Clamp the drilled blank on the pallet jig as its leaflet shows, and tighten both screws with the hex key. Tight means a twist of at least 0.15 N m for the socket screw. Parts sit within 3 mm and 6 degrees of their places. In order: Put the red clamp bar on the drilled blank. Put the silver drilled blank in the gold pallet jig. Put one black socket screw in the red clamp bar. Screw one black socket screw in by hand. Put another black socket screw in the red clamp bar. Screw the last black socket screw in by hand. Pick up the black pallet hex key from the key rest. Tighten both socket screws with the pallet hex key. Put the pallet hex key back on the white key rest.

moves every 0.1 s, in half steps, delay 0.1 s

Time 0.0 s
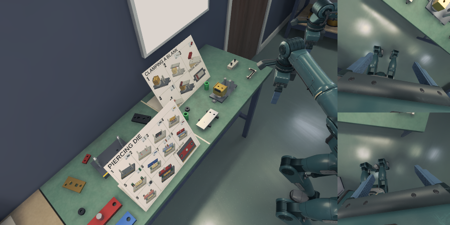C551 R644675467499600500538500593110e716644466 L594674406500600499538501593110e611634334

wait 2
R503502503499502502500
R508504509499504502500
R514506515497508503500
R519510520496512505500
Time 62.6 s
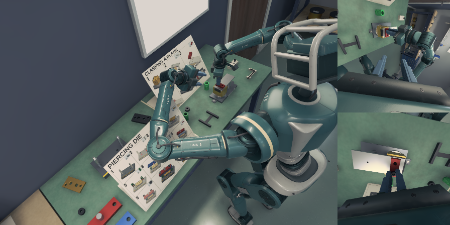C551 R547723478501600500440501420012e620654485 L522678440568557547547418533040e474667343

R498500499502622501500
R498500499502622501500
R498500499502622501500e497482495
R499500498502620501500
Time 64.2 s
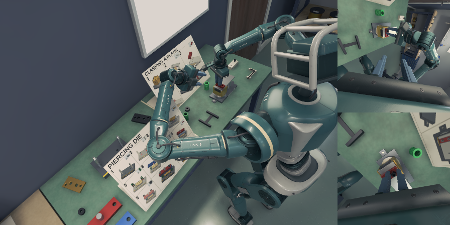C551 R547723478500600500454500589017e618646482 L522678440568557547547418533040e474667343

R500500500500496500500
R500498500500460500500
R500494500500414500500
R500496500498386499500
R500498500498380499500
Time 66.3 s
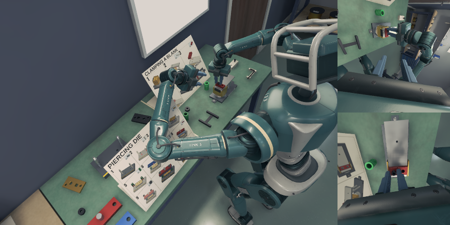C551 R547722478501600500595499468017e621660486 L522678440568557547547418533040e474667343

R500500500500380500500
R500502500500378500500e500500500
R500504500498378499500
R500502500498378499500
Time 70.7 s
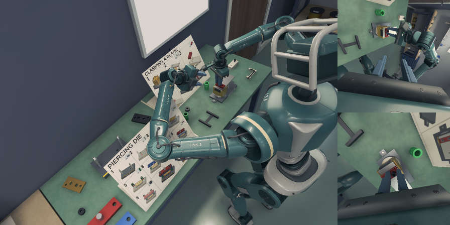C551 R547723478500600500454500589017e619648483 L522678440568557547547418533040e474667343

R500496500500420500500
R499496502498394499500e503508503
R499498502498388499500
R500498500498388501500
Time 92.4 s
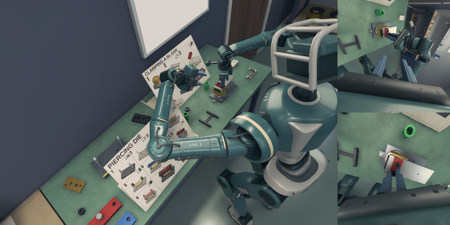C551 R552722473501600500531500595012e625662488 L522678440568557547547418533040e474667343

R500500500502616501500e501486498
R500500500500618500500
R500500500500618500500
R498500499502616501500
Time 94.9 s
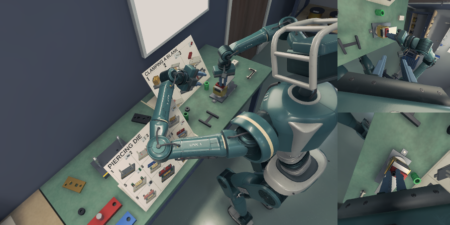C551 R552722473500600500400500494012e624651485 L522678440568557547547418533040e474667343

hold
hold
R500498500500490500500
R500492500500470500500
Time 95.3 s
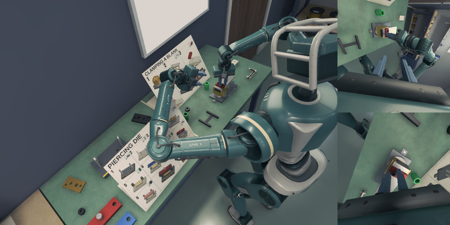C551 R552722473500600500400500492017e624651486 L522678440568557547547418533040e474667343

R500488500500442500500
R500492500500414500500
R500498500500394500500
R500500500498386499500
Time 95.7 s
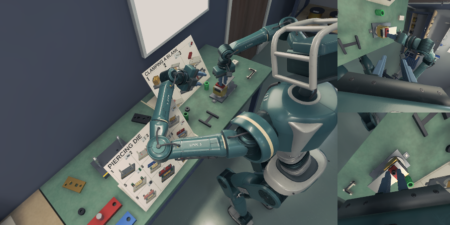C551 R552720473500600500415500448017e625652486 L522678440568557547547418533040e474667343

R500500500498384499500
R499500502500384500500
R500500500500382500500e499508502
R500500500498382499500
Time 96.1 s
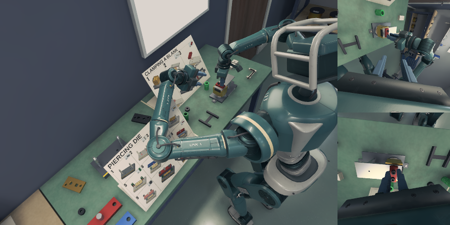C551 R552721474500600500481501402017e625655487 L522678440568557547547418533040e474667343

R500500500498384499500
R500502500498384499500
R500500500498384501500
R500500500498384501500e502504501
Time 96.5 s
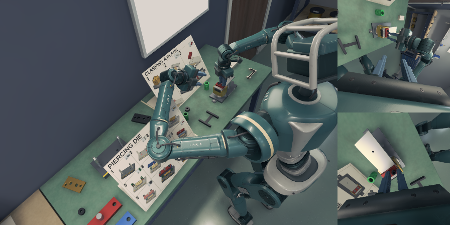C551 R552721473501600500561500421017e625658487 L522678440568557547547418533040e474667343

R500500500500384500500
R500500500500384500500
R500500500498382499500
R500500500498384499500
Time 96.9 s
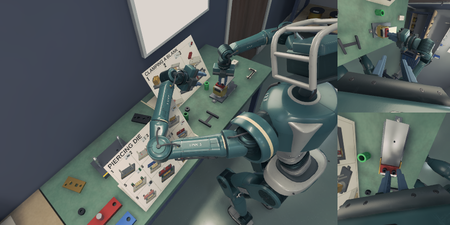C551 R552720473500600500600500492017e625659487 L522678440568557547547418533040e474667343

R500502500498384499500
R500504500500384500500e500502500
R500506500500384500500
R500506500498384499500
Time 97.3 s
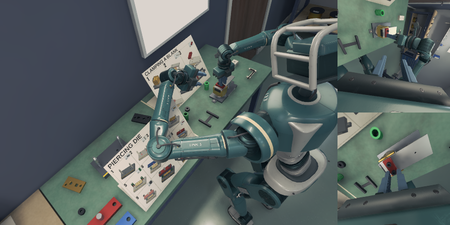C551 R552721474500600501573499568017e625661488 L522678440568557547547418533040e474667343

R500506500498392499500
R500504500500414500500
R500500500500442500494
R500500500500470500500
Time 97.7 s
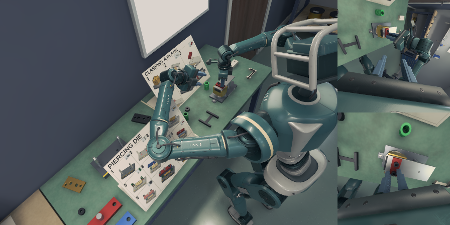C551 R552722473500600500508500600013e625663488 L522678440568557547547418533040e474667343

hold
hold
R500500500500518500500
R500500500500560500500
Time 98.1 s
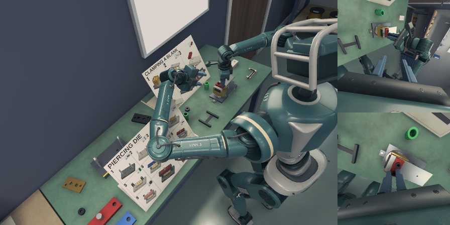C551 R552722473500600500505500600012e625663488 L522678440568557547547418533040e474667343

R500502500500598500500
R500502500500614500500e496492499
R500502500502616501500
R500500500502618501500
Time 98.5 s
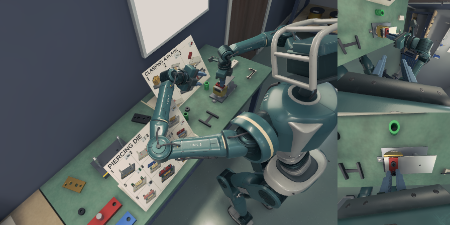C551 R552722474500600500567500574012e625661488 L522677440568557547547418533040e474666343

R500500500500616500500
R500500500500616500500e501488498
R500500500502616501500
R498500499502616501500
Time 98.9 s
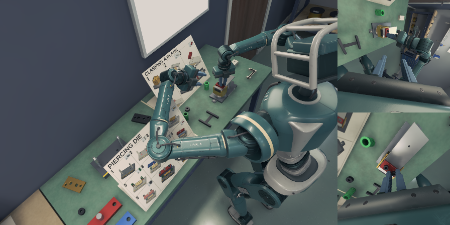C551 R552722474500600500600500500012e625660487 L522678440568557547547418533040e474667343

R498500499500616500500
R498500499500616500500
R498500499502616501500
R498500499502616501500e499486498
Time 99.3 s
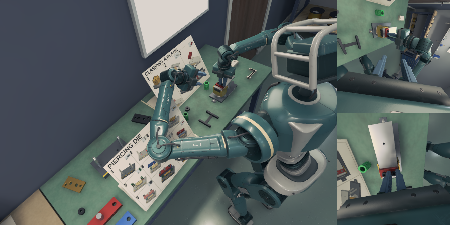C551 R552722473501600500567499426012e625659487 L522678440568557547547418533040e474667343

R500500500502616501500
R500500500502616501500
R500500500502616501500
R500500500500616500500
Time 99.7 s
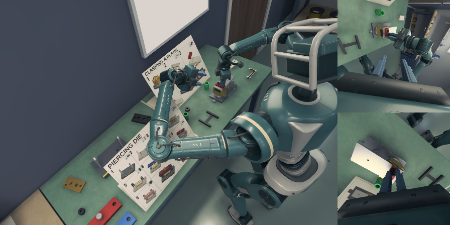C551 R552722473500600500489500401012e625656487 L522678440568557547547418533040e474667343

R500500500500616500500e499488498
R500500500502616501500
R500500500502618499500
R500500500500618500500
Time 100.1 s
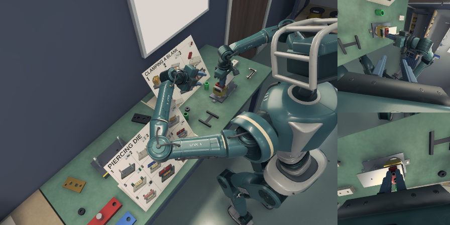C551 R552722474500600500419500441012e625654486 L522678440568557547547418533040e474667343

R500500500500598500500
R500500500500556500500e495490496
hold
hold
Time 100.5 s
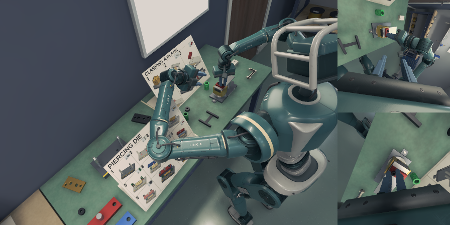C551 R552722474500600500400500494012e624652486 L522678440568557547547418533040e474667343

R500500500500498500505
hold
hold
R500496500500482500500
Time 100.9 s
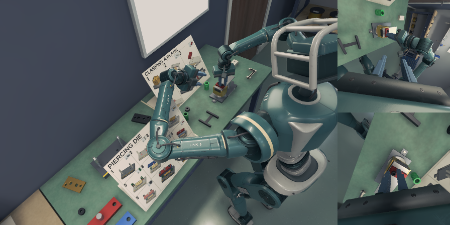C551 R552722474500600500400500494017e624652486 L522678440568557547547418533040e474667343

R500490500500458500500
R500490500500426500500
R500496500500400500500
R500500500500388500500
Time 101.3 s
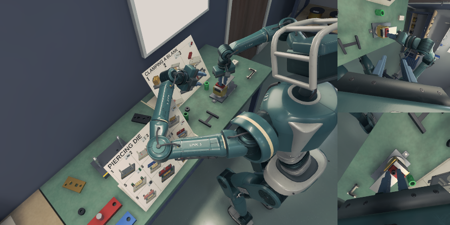C551 R552721473500600500410500457017e625653486 L522678440568557547547418533040e474667343

R500500500498384499500
R500500500498384499500e499510502
R500500500498384499500
R500500500498384501500
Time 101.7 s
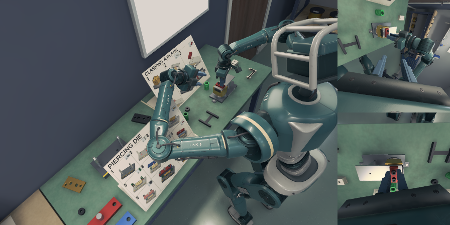C551 R552721473501600500471500404017e625656487 L522678440568557547547418533040e474667343

R500500500498384501500
R500500500500384500500
R500500500500384500500e500502500
R500500500498382499500
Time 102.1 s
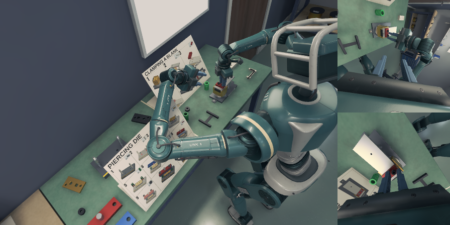C551 R552721473500600500552500414017e625658487 L522678440568557547547418533040e474667343

R500500500498382499500
R500500500498384499500
R500500500500384500500
R500500500499384502500
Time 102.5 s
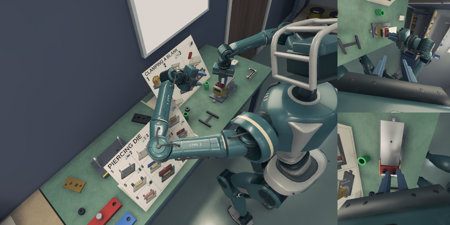C551 R552721473501600500598499482017e625660487 L522678440568557547547418533040e474667343

R500500500498384501500e504502501
R500504500498384499500
R498506499500382500500
R501508498500384500500
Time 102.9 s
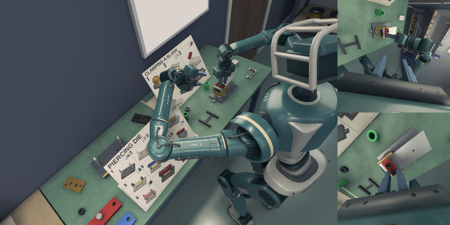C551 R552721473500600500579500561017e626661488 L522678440568557547547418533040e474667343

R500508500498386499500
R500506500498402499500
R500502500500426500494
R500500500500458500500
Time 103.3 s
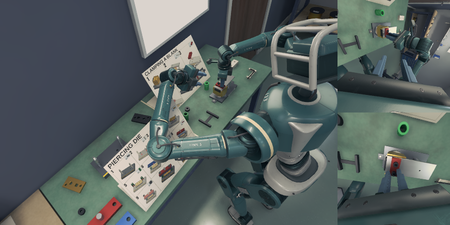C551 R552722473500600500516500599017e626664488 L522678440568557547547418533040e474667343

R500500500500484500500
hold
R500500500500504500500
R500500500500538500500
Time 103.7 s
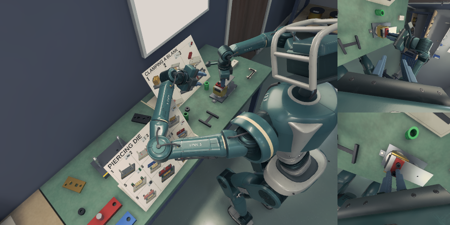C551 R552722473500600500505500600012e626664488 L522678440568557547547418533040e474667343

R500500500502582501500e496492499
R500500500502610501500
R500500500500616500500
R500500500500616500500e501490498
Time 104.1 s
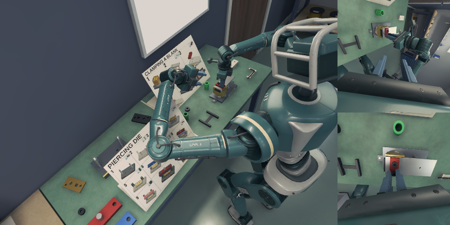C551 R552722474500600500559500581012e626663488 L522678440568557547547418533040e474667343

R500500500500616500500
R500500500502618499500
R500500500500616500500
R500500500502616501500
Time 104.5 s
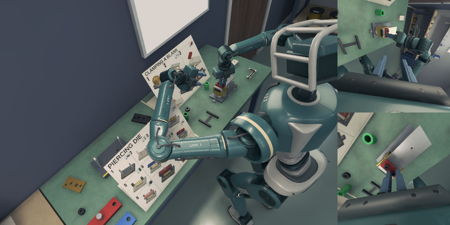C551 R552722474501600500599499510012e625661488 L522678440568557547547418533040e474667343

R500500500502616501500
R500500500502618501500
R498500499500618500500e496490499
R498500499500616500500
